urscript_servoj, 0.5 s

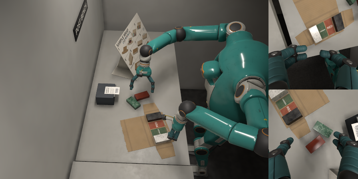R joints 81 25 -58 71 -95 77 -117, 521 63 117, 1 39 -92, 100 -8 -2, 111, tips 0 -65 146, 12 63 147, -12 64 147. L joints 27 110 -24 129 -75 62 -57, 328 356 163, 15 -15 -98, -9 -99 14, 30, tips 0 25 129, 12 -23 130, -12 -23 130. Torso joints 485. Base. Camera 421 989 1141, 11 -66 -74, -99 -17 1
servoj([1.4159, 0.4389, -1.0196, 1.2469, -1.6553, 1.3411, -2.0474]) # right
rq_move(30) # right
set_thumb([0.000, -0.065, 0.146]) # right
set_index([0.012, 0.063, 0.147]) # right
set_middle([-0.012, 0.064, 0.147]) # right
servoj([0.4707, 1.9216, -0.4260, 2.2563, -1.3141, 1.0818, -1.0019]) # left
rq_move(194) # left
set_thumb([0.000, 0.025, 0.129]) # left
set_index([0.012, -0.023, 0.130]) # left
set_middle([-0.012, -0.023, 0.130]) # left
set_torso([0.485])
set_base([0.000, 0.000, 0.0000])

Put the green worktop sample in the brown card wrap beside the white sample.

servoj([1.3631, 0.4353, -1.0609, 1.2988, -1.8365, 1.1954, -1.6470]) # right
rq_move(29) # right
set_index([0.012, 0.064, 0.147]) # right
servoj([0.3853, 1.7511, -0.5397, 2.1808, -1.5535, 1.1269, -0.6398]) # left
rq_move(193) # left
set_base([0.000, 0.000, 0.0001])
